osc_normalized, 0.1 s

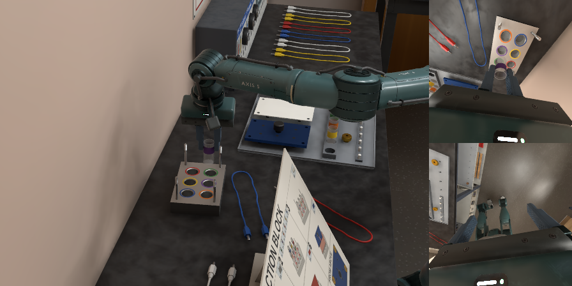R 382 -165 327, 0 0 -100, 0 -100 0, 110. L 252 717 142, 17 -9 -98, 45 90 -1, 24. Base. Camera -882 1143 889, 79 -31 -52, -35 -94 2

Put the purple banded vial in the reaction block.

[0.000, 0.000, 0.000, 0.000, 0.000, 0.000, -1.00, 0.008, -0.003, -0.081, 0.000, 0.000, 0.000, 0.65, 0.000, 0.000, 0.000]
